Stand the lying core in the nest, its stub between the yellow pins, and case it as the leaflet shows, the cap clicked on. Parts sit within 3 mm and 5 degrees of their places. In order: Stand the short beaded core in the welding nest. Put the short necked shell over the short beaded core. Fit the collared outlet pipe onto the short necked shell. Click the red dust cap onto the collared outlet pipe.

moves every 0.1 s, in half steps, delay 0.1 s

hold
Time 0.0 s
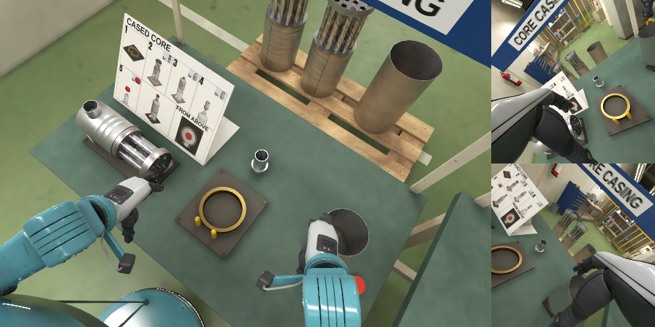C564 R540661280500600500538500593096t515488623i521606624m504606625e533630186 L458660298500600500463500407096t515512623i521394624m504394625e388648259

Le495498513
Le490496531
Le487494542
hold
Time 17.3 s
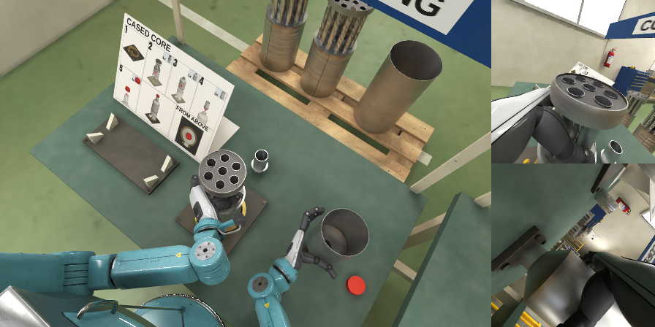C564 R569710294599500510490500599096t515464606i521630607m504630608e532664208 L498686323551556565580498439080t514499625i520405626m503404625e424671268

L498500496500500500500
hold
hold
hold
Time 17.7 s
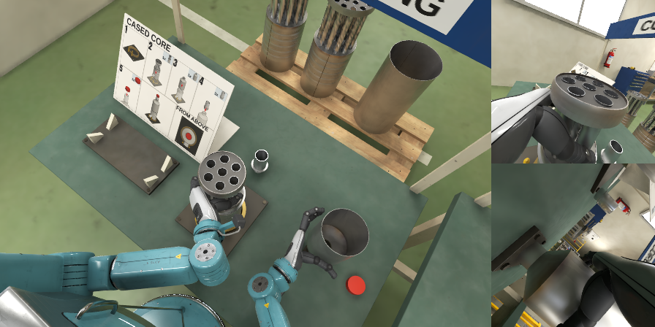C564 R569710294599500510490500599096t515464606i521630607m504630608e532664208 L498686323551556565580499439080t516499625i521405626m503404625e423671268

L500496498
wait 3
Rt500504504i500495504m500496504 L500500500t503479500i500509501m500509500
Rt500504505i500494505m500495505 Lt500496500i500502500m500502500
L500500500500500500500t500501500i500499500m500499500
Rt500503503i500495504m500495504 Lt500501500i500499500m500498500
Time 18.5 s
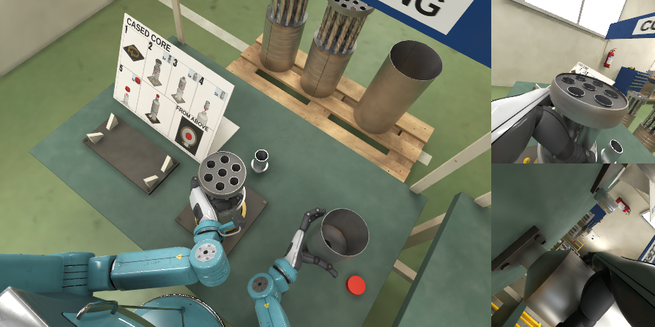C564 R569710294599500510490500599096t515468611i521624612m504626612e532664208 L498686323551556566580499440083t515501624i520403625m504403625e424671268

Rt500503502i500495504m500495504 Lt501501500i500498500m500498500
Rt500503502i500495504m500495504 Lt501501501i500500501m500497500
Rt500503502i500495504m500495504 Lt501508499i500496500m500493500
Rt500503502i500495504m500495504 Lt500509499i501496500m500492500
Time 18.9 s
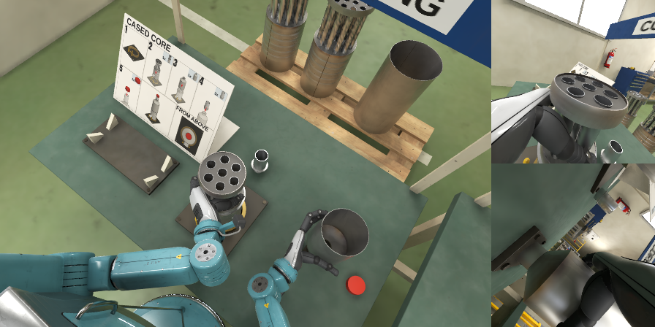C564 R569710294599500510490500599096t515471613i521619616m504620617e532664208 L498686323551556566580499440091t516505625i520399625m503399626e424671268

Rt500503502i500494504m500494504 L500500500i501494498
Rt500503502i500497501m500494503 Li501495498m501498500
Rt500503502i500499500m500494503 Li501496498
Rt500504502m500495503
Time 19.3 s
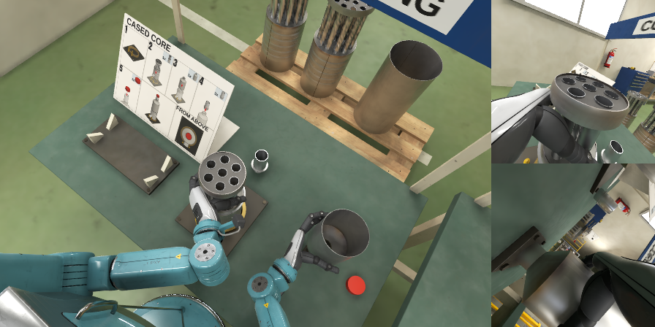C564 R569710294599500510490500599096t515475616i521615619m504614621e532664208 L498686323551556566580499440096t515512623i521395624m504394625e424671268

Rt500504503m500501500
Rt500504503m500501499
Rt500504502
Rt500504502
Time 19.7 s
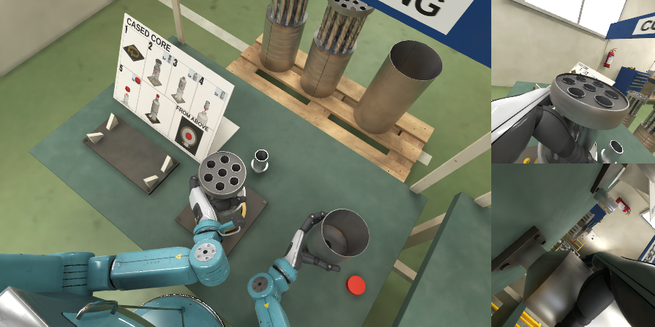C564 R569710294599500510490500599096t515481619i521616618m504614621e532664208 L498686323551556566580499440096t515512623i521395624m504394626e424671268

Rt500507503 Li501496499
Rt500505503
Rt501507502i500494502m500496501
Rt501519504i500486505m500491502 Li499501501
Rt501531505i499479507m500486503
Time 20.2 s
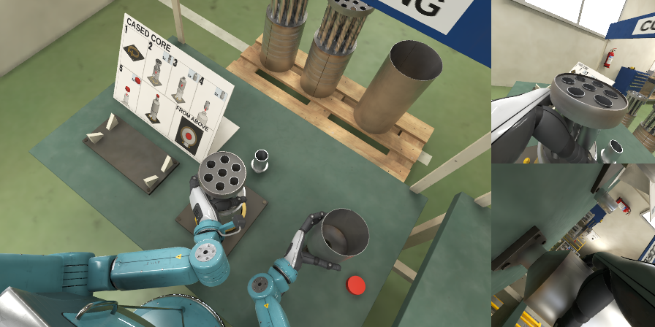C564 R569710294599500510490501599096t515483621i521616618m504615621e532664208 L498686323551556565580499439096t515512623i522391623m504394625e424671268

Rt500529504i499480506 Li499503501
hold
hold
hold
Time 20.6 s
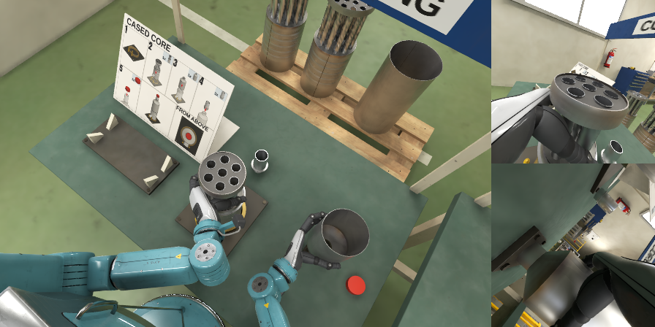C564 R569710294599500510490500599096t515486621i521613619m504613622e532664208 L498686323551556565580499439096t515512623i521395625m504394626e424671268

hold
hold
Li500498499
hold
hold
hold
Li501497499
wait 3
Li499500500
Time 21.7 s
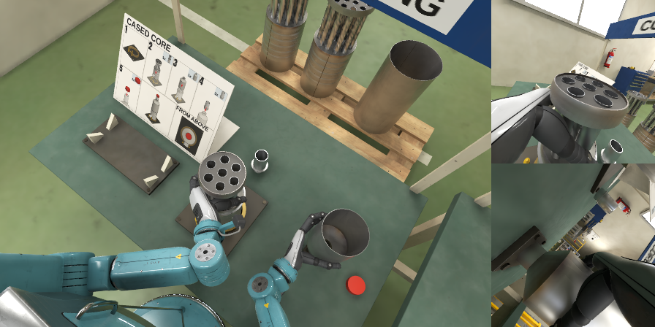C564 R569710294599500510490501599096t515486621i521613619m504613622e532664208 L498686323551556565580499439096t515512623i521394624m504394626e424671268

hold
Li500501500
hold
hold
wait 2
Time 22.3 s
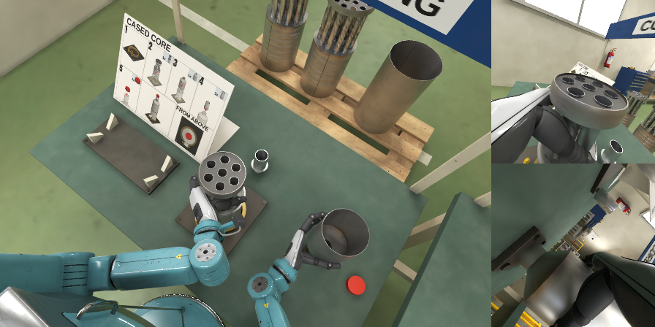C564 R569710294599500510490501599096t515486621i521613619m504613622e532664208 L498686323551556565580499439096t515512623i521394624m504394625e424671268

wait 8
R500494500 L498500498
R500488500t499527504i500481505m501487502 L493498493
R500476502 L486492485
R498464502 L481484478
R498452502502498502500 L474476469
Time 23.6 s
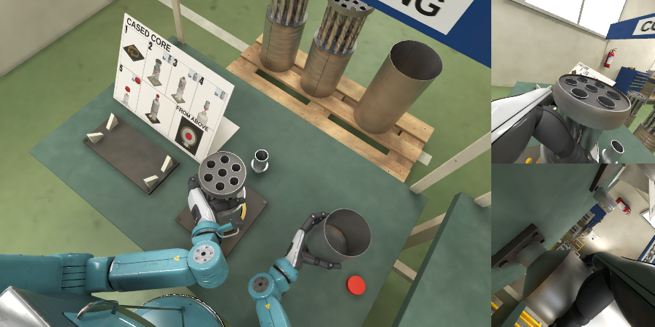C564 R569708294599500510490501599096t517485621i522613619m505613622e533664206 L497685322551556565580499439096t515512623i521394624m504394626e422672267

R498446500504498504500 L468472463
R496440500507496509500t496528504m499487502 L456474467
R494444501510494515500 L445478478e453504495
R492446501512492521500 L437484493502502502500e440502507
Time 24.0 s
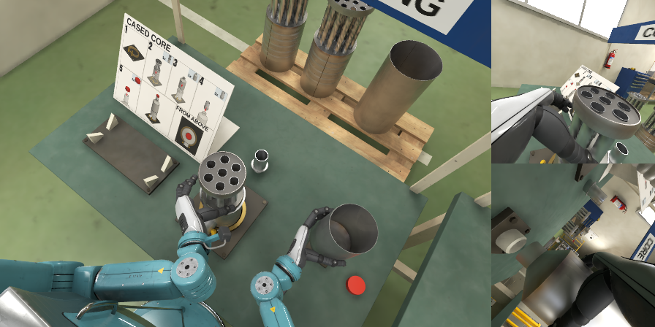C564 R569697294599505513488497599096t517485621i522613619m505613622e540663199 L488680314551556565579499439096t515512623i521394624m504394626e414673263

R490450503515490524500 L432490508507504505500e429500514
R490450503519488528500 L430494524509508509500e421496515
R490452501520486530500 L433498534514512513500e416492508
R490452501520486532500 L442500539518518516500e413486516
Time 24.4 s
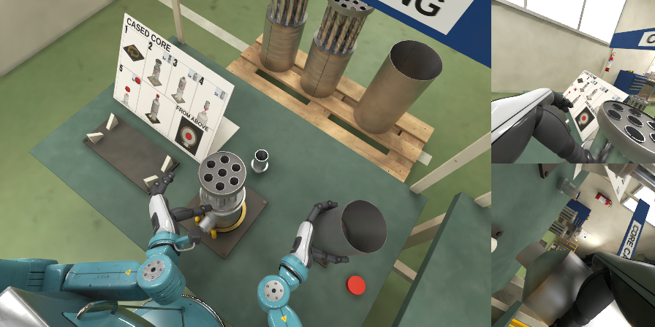C564 R567687295595522522482482597096t516485621i522613619m505613622e545661192 L474678317551556565576505436096t515512623i521394624m504394626e398672266

R490452501520486532500 L448500542522520520500e415478534
R490452503520488530500 L453500544523522522500e419468548
R490454501520488530500 L454500541523522522500e421462549
R490454501520488530500 L458500537523522522500e427458547
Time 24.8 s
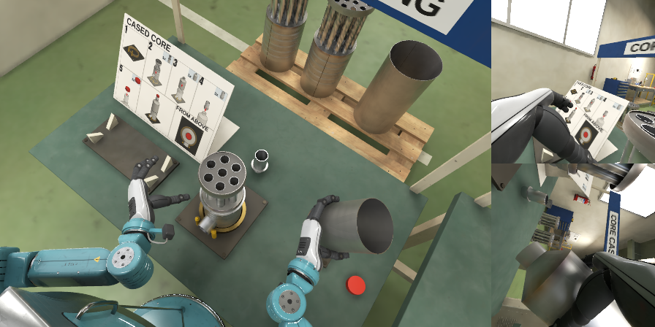C564 R564678296585539535479465591096t516485621i522613619m505613622e550657187 L464678325553553566564526427096t515512623i521394624m504394626e380666274

R490454501520486532500 L461502533523522522500e433456544
R492452501518486532500 L469502526523522522500
R490454501518488532500 L474500519522522520500
R486454504516488532500 L479500512522522520500
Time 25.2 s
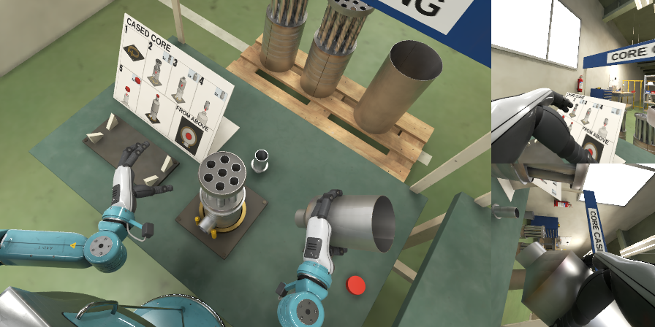C564 R562670297573551547480450585096t516485621i522613619m505612622e554655184 L457678331556551565548544424096t515512623i521394624m504394626e370659281

R485454506514488533500e521480492 L481500508523522522500
R483454506512488535500e522478495 L483500508523522522500
R481456506512488535500e520480498 L485500508523524522500
R479456506510488535500e518480500 L485500508523524522500
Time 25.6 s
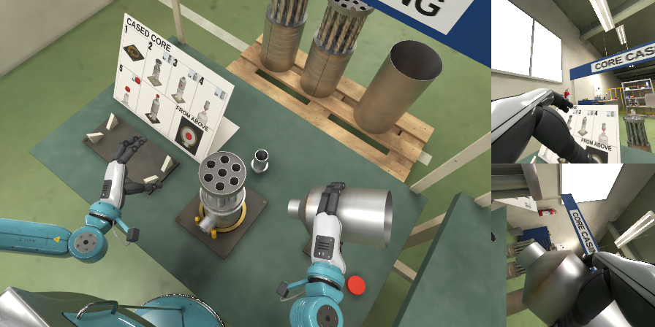C564 R558661298551562559489437577096t515485621i522612619m505612622e559650182 L453678334559549564525564428096t515512623i521394624m504394626e361648288

R477454509508488535500e519480504 L483500506523522522500
R477456509508488537500e517482504 L483500508523522522500
R477456509510488537500e515484504 L483500508522522520500
R479456508510488537500 L485500508522524520500
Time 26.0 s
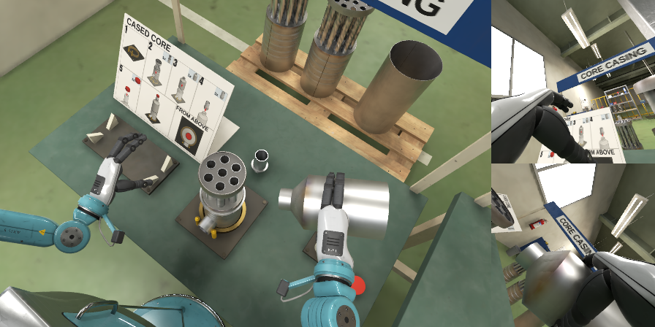C564 R552652301529569567500431572096t515485621i522612619m505612622e562646182 L449678335562548562502578437096t515512623i522394624m504394626e356640293

R477456509508488535500 L485500508523524522500
R475460509506488536500 L485500508523522522500
R475462511506488536500t500527504i499483505 L485500508523522522500
R473466511506488538500 L485500508522522520500
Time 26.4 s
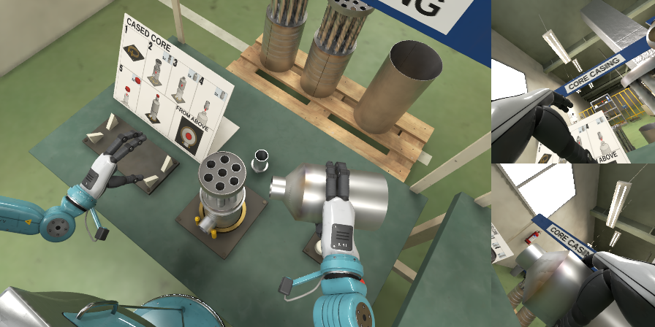C564 R546644303504570572513429569096t514485621i522612619m504613622e564644184 L446678337564548560480586452096t515512623i522394624m504394626e353631298

R469470514504488538500 L485498508520520520500
R465476514502488536500 L487500506516518516500
R464480516500488536500 L491500505514514513500
R462484516498488536500 L494500503509510509500
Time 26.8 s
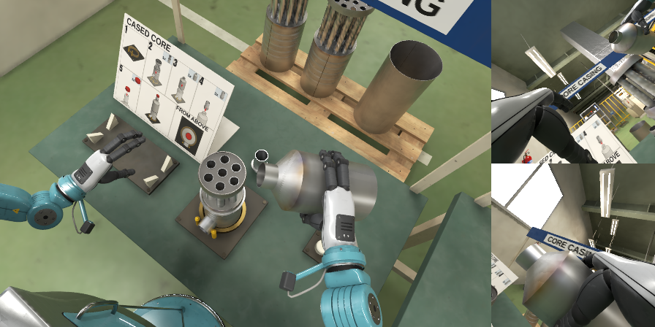C564 R539638306480566572526432569096t514485621i521612619m504613622e565643188 L444678338566549557463587468096t515512623i522394624m504394626e352625301

R462484516498488536500 L496498502507506505500
R460482517498488536500
R460484517498488538500
R460484517500488538500t502527504
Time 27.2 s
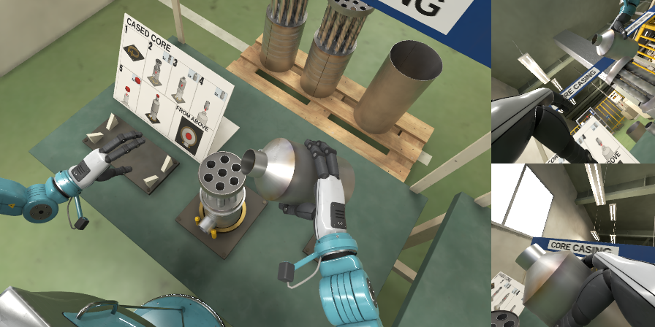C564 R529635310456558568537442573096t514485621i521612619m504613622e564644194 L443677338567549556459587473096t515512623i521394624m504394626e352624301

R462486516498488536500
R462488516498488536500e495500525
R462492516496488537500
R462496516494488537500
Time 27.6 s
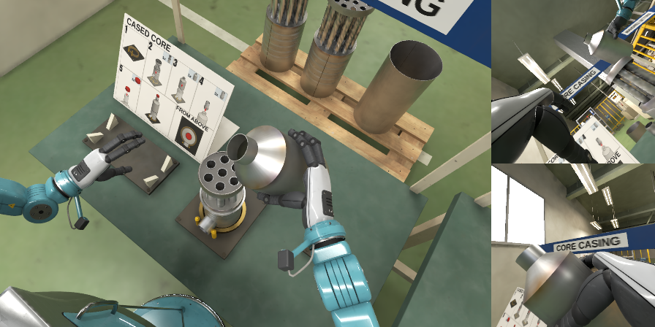C564 R521633313439547564543453577096t514485621i521613619m504613622e562644198 L443677339567549556459587473096t515512623i521394624m504394626e352624301

R462500516492486535500
R462504516492486535500
R464508516490486535500
R464510516490486533500
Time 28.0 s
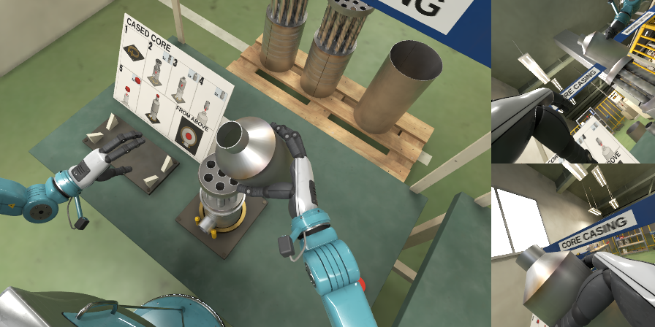C564 R512633316421529553546471584096t514485621i521613619m504613622e561644204 L443677339567549556459587473096t515512623i521394624m504394626e352624301

R464508518490488533500
R462508516490486533500
R464508516490486533500
R469508514491490527500
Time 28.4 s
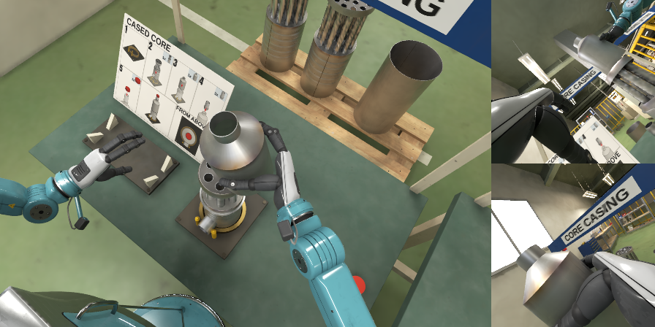C564 R503634319410512543542489590096t514485621i521613619m504613622e562640211 L443677339567549556459587473096t515512623i521394624m504394626e352624301

R477506511492492521500t504526504m500486502e520442536
R485504508494494515500e524438531 L498500498
R494500505497498508500e514456520
R496502500498498504500e503484508
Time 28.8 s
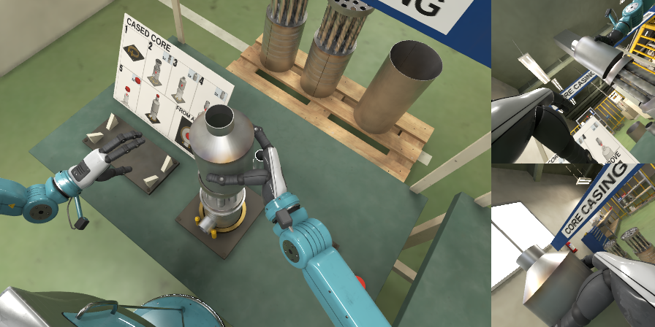C564 R499635322407501538538500593096t515485621i520613619m503613622e565630217 L443678338567549556459587473096t515512623i521394624m504394626e352624301

Re500496502
hold
hold
hold
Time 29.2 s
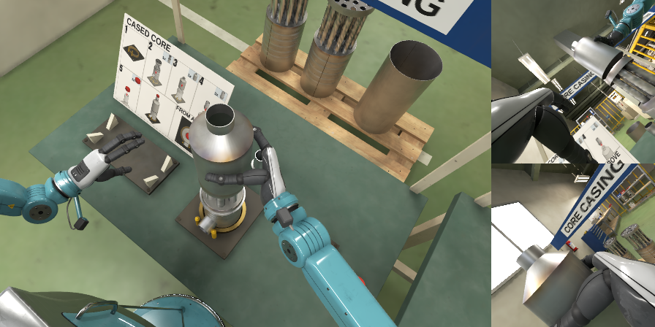C564 R498635321407500537537500593096t515485621i520613619m503613622e565629217 L443678338567549556459587473096t515512623i521394624m504394626e352624301

hold
hold
Rt501526504i500482505m501487502
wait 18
R500500500m502486502e502496502
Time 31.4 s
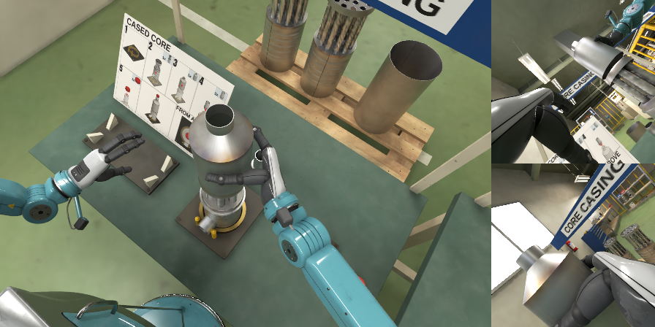C564 R498635321407500537537500593096t514485621i520613619m503613622e565629217 L443678338567549556459587473096t515512623i521394624m504394626e352624301

R500502500502500502500e502494504
R500506500e500494504
R498510500502500504500e499494506
R500516500e497496508
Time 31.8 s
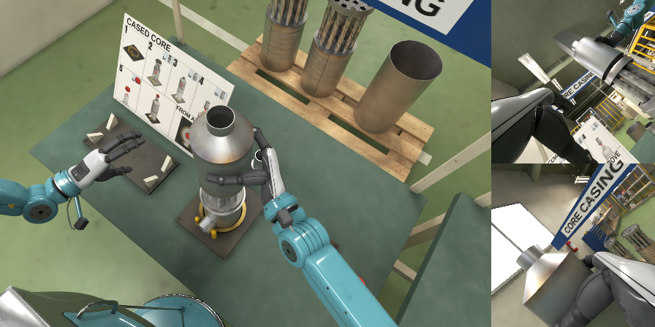C564 R498636322407499537537499593096t514485621i520613619m504613622e565628218 L443677338567549556459587473096t515512623i521394624m504394626e352624301

R500522500502500504500e497500506
R500524500e497502506
R500526500e495502507
R498532500e495504507
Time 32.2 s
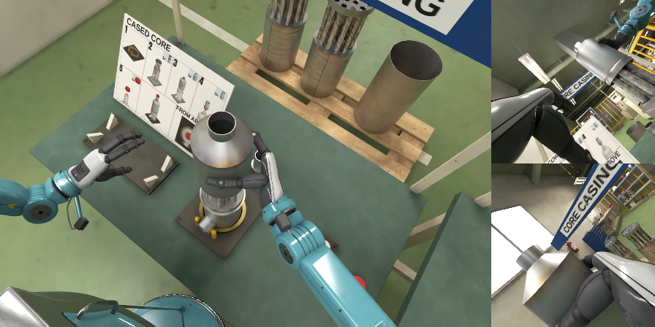C564 R498641322407497537537499593096t514485621i521613619m504613622e565628219 L443678338567549556459587473096t515512623i521394624m504394626e352624301

R500540498e493508507
R500546498t503525504i499482505m501486503e489512507
R500550500e487512510
R498554500e483514512
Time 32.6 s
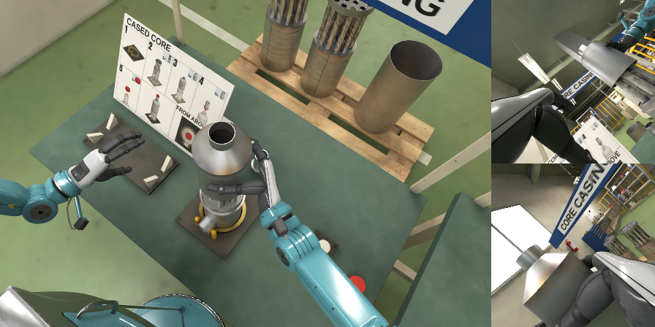C564 R498650321407496537537499593096t514485621i520613619m504613622e562630221 L443677338567549556459587473096t515512623i521394624m504394626e352624301

R500556500e483518510
R500552500e483518510
R500552498e481518510
R500548500e481516510
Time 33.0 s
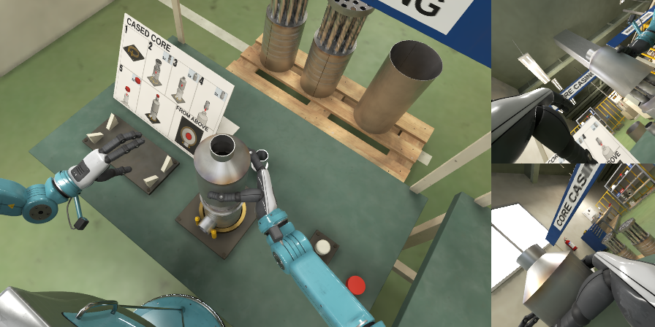C564 R498660321407496537537499593096t514485621i520613619m503613622e559633223 L443678338567549556459587473096t515512623i521394624m504394626e352624301

R500542500 L500500500
R500534500
R500526500
R500520500
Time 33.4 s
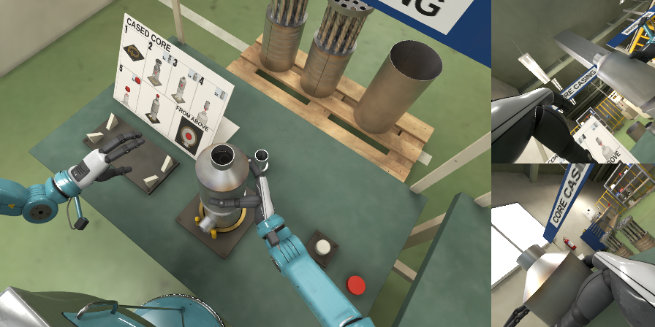C564 R498670321407496537537499593096t514485621i520613619m503613622e555637225 L443678338567549556459587473096t515512623i521394624m504394626e352624301

R500514500
R500508500
R500504500
hold
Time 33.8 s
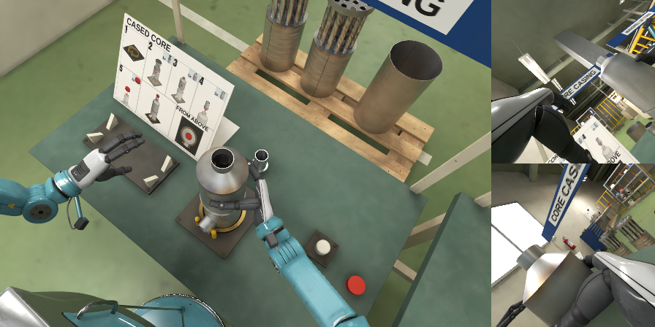C564 R498673322407496537537499593096t515485621i520613619m503613622e553638226 L443678338567549556459587473096t515512623i521394624m504394626e352624301

hold
hold
hold
hold
hold
hold
Rt500525504i500482505
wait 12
Rt499525504
R500498500
hold
hold
hold
R500500500t499518503i500486504m501489502
Rt500506502i500496502m500496501
Rt500499500i500501500m500501500
Rt500499499i500501499m500501499
Rt500499499i500502498m500502498
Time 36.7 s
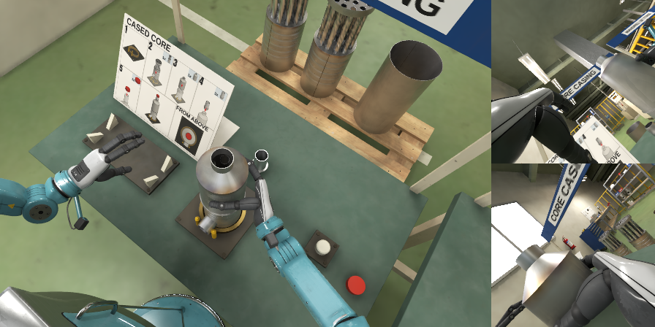C564 R498673322407497537537499593096t515482620i521615619m504614622e554638226 L443678338567549556459587473096t515512623i521394624m504394626e352624301

Rt500499499i500502498m500502498
Rt500496497i500506495m500506495
Rt502488493i500512491m500511492
Rt501483488i500512491m500510491
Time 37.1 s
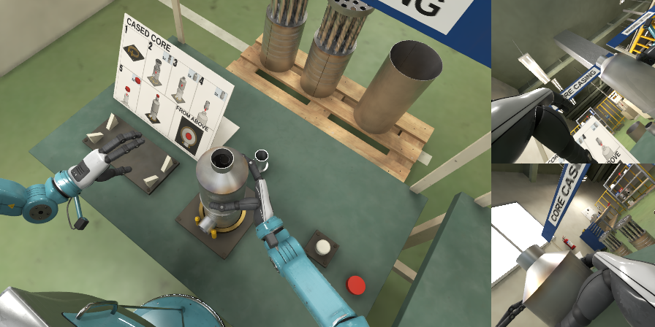C564 R498673322407496537537499593096t515477617i521621613m504620617e553638226 L443678338567549556459587473096t515512623i521394624m504394626e352624301

Rt499486490i500509494m500510492
Rt499493493i500504497
hold
hold
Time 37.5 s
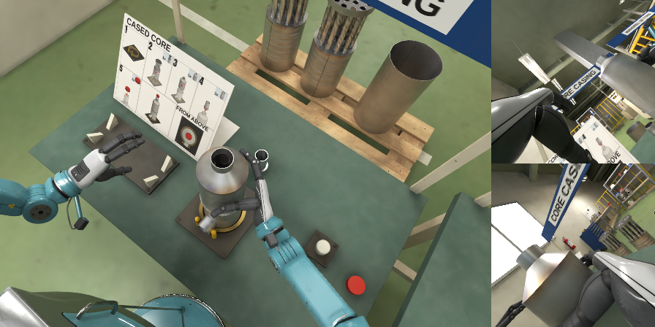C564 R498673322407496537537499593096t515464607i521629607m504630609e553638226 L443678338567549556459587473096t515512623i521394624m504394626e352624301

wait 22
R504502498
R509502495
R519502492
R529502489
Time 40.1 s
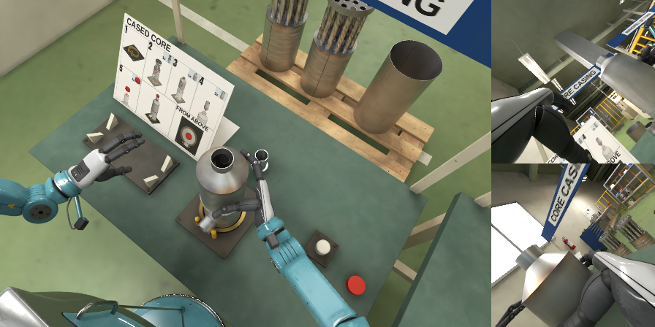C564 R499673321407497537537499593096t515464607i521630607m504630609e554638226 L443678338567549556459587473096t515512623i521394624m504394626e352624301

R538502484
R544502483
R542500483
R535500486
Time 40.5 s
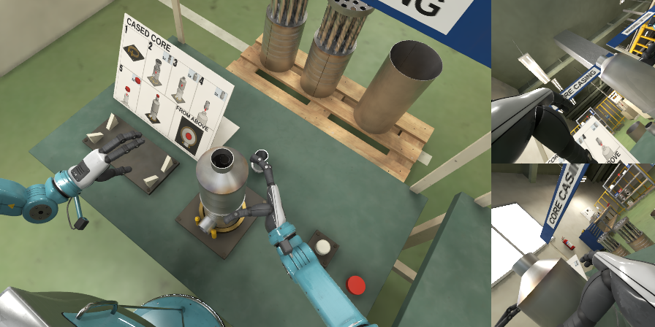C564 R506674318407497537537499593096t515464607i521630607m504630609e557636223 L443678338567549556459587473096t515512623i521394624m504394626e352624301

R523502489
R513502494
hold
hold
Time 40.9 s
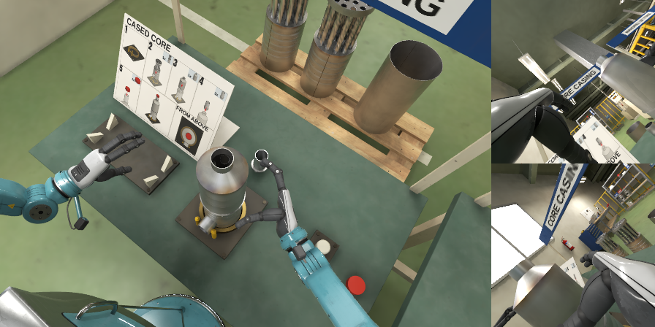C564 R512674316407497537537499593096t515464607i521630607m504630609e559635221 L443678338567549556459587473096t515512623i521394624m504394626e352624301

hold
R502498500
R504500498500502500500 L504500500 B500500501
R506500495 L506500499 B500500503
R507500493500502500500 L510500499500502500500 B501501505
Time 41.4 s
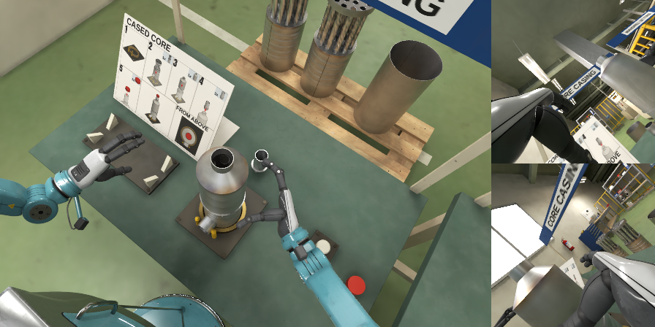C564 R512674316407497537538499593096t515464607i521630607m504630609e560635221 L443678338567549557459587473096t515512623i521394624m504394626e352624301

R509500491500502500500 L514500498500504500500 B501501507
R513500488500504500500 L516500498500504500500 B501501509
R517500486500504500500 L520500496500504500500 B501501511
R518500482500506500500 L524500495500506500500 B502501513
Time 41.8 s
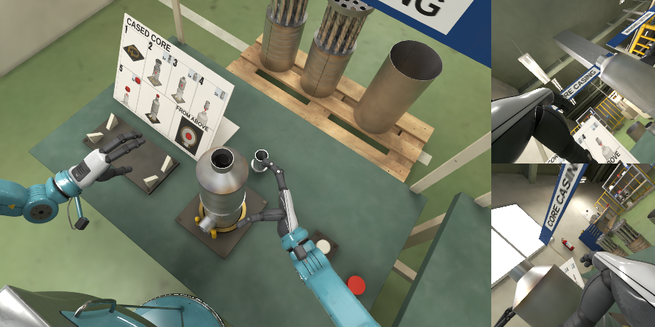C564 R512674316407497538538499593096t515464607i521630607m504630609e561635221 L443678338567549557459587473096t515512623i521394624m504394626e350626299

R520502482500506500500 L526500497500506500500 B502501514
R522500479500506500500 L528500497500506500500 B502502515
R526500477500506500500 L530498495500508500500 B502502517
R525500475500508500500e517494472 L532500494500508500500 B503502519
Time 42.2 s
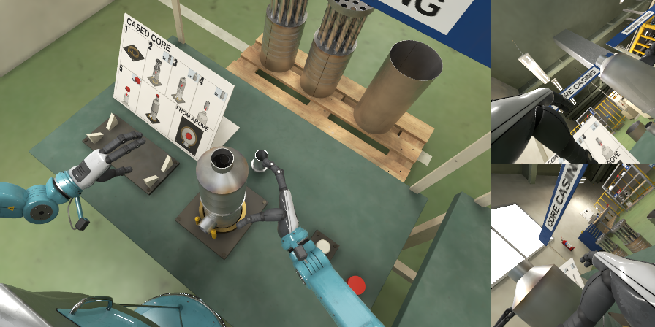C564 R512674316407497537537499593096t515464607i521630607m504630609e564635222 L443677338567548557459587473096t515512623i521394624m504394626e348629296

R529500472500508500500 L536502496500508500500 B503502520
R531500472500508500500 L538500496500508500500 B503502520
R531500470500508500500 L538500494498510500500 B503502521
R533500468500510500500 L540500493500510500500 B503503522
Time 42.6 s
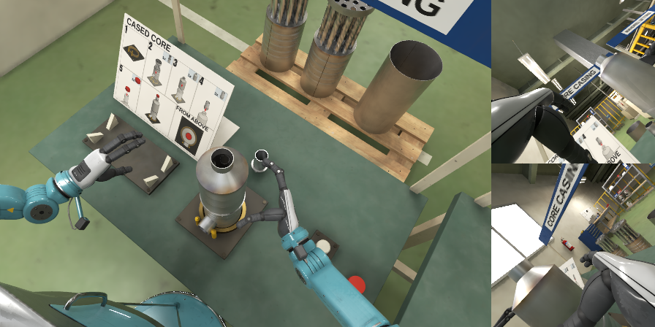C564 R512674316407497537537499593096t515464607i521630607m504630609e567634224 L443678338566549557459587473096t515512623i521394624m504394626e345633291

R535500468500510500500 L541500493500510500500 B503503523
R533500468500510500500 L541500493500510500500 B503502524
R535500468500508502500 L543498493500510500500 B503502524
R537500468500510502500 L543500493500510500500 B503503524
